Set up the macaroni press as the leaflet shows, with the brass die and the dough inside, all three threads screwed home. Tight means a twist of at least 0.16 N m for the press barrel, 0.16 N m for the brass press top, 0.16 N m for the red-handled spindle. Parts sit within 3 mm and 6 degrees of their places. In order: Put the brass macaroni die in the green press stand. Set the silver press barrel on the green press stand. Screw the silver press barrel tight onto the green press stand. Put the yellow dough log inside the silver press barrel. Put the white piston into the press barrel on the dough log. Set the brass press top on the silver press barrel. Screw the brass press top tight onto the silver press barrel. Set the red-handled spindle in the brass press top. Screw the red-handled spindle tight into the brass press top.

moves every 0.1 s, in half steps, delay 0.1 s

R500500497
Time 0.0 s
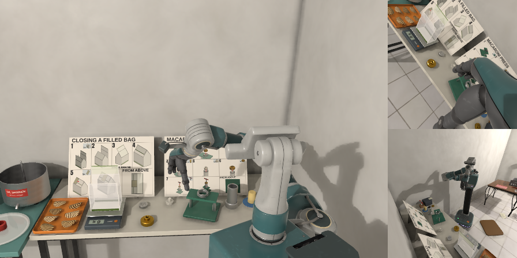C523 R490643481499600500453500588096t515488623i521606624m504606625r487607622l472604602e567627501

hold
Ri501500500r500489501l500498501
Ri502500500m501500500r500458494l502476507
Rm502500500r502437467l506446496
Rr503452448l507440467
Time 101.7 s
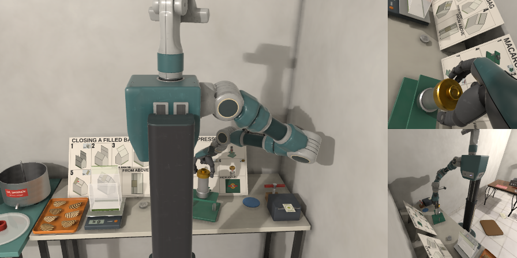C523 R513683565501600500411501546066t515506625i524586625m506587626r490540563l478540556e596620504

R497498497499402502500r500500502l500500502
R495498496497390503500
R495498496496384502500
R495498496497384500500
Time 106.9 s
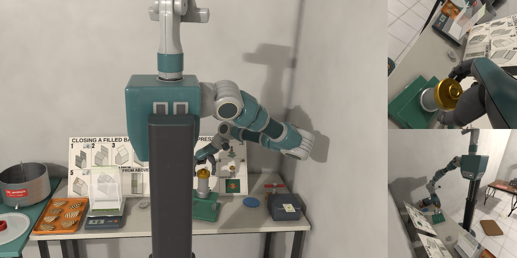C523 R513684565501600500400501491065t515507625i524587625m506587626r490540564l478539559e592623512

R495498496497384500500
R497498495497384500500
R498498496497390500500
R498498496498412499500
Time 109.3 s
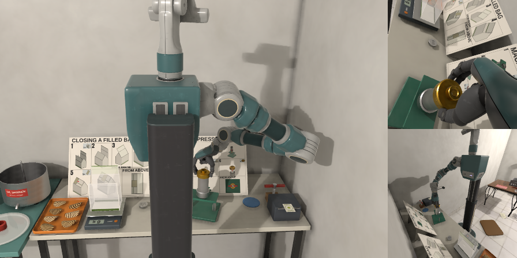C523 R512683565501600499412501548052t515512625i524579625m506579625r491540559l479539554e595623501

R500500497503606497500
R500500497503612497500r499501499l500501499
R500500497503616497500
R500498497503612497500
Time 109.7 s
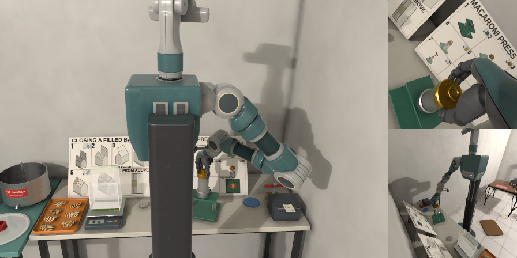C523 R513683565500600500470500595052t515511625i524579625m506578625r490541557l479540552e581640485

R498498496503592497500t501515498m500492498r500502499l500501499
R498498496501564496500
R498498496500534497500
hold
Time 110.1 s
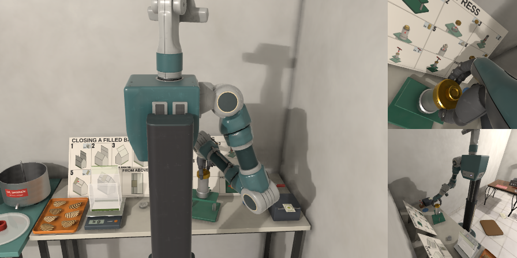C523 R513683566500600500535500594052t515512624i524579625m506578625r490543556l478541551e555656478

hold
R497498497501496498500t501510500i499494500m500494499
R497498497500490500500t500503500i500498500m500498500
R497498497500476500500t499500500i500501500m500501500
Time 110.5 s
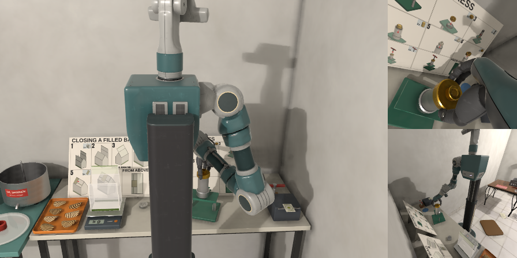C523 R513683566500600500539500592052t515511624i524579625m506578626r490543556l478541551e554656478

R498500499500456500500t499499500i500501500m500501500
R498500499500426500500t500498500i500502500m500502500
R497500500497400500500t500497500i500502500m500502500
R497498500499388502500t500495500i500505500m500507500r500499502l500499501
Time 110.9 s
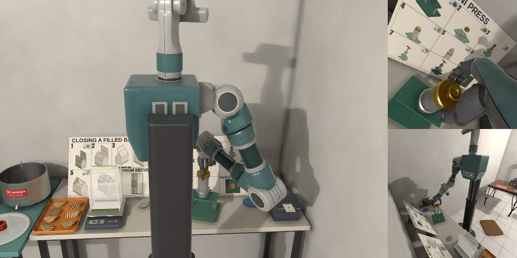C523 R513684565501600500507500600056t515510625i524581626m506581626r490543556l478541551e566651479

R497498500497386503500t500497500r500498504l500499503
R498498499497392503500t500499500i500503500r500497505l501498506
R500496500499400502500r500499506
R498498499499406502500m500500499l500500503
